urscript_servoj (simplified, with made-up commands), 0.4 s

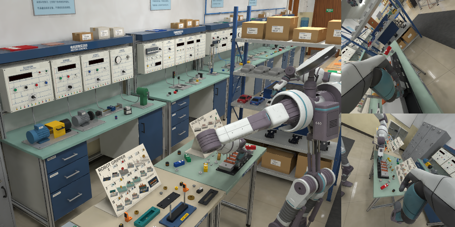R joints 108 74 -96 97 125 -72 -62, 598 -401 384, 0 0 -100, 17 99 0, 22, tips 24 29 133, 25 88 135, 9 54 92. L joints 57 69 -91 133 25 -37 17, 410 173 54, 23 9 -97, -43 90 -2, 8, tips 22 -37 153, 24 -75 155, 9 -56 79. Torso joints 558. Base. Camera -1105 1653 1169, 81 -49 -34, -52 -86 0
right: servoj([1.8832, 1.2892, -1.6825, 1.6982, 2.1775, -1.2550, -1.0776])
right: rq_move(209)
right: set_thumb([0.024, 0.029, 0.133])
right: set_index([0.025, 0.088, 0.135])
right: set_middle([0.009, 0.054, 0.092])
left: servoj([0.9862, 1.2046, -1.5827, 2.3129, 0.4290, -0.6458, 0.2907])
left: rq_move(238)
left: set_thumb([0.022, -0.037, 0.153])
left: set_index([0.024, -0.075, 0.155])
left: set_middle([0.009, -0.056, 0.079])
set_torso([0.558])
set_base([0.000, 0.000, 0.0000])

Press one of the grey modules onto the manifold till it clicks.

right: rq_move(208)
right: set_thumb([0.025, 0.029, 0.133])
left: servoj([0.9813, 1.2018, -1.5828, 2.3065, 0.4237, -0.6418, 0.2915])
left: rq_move(255)
left: set_thumb([0.024, -0.058, 0.147])
left: set_index([0.028, -0.056, 0.148])
set_base([0.000, 0.000, 0.0001])
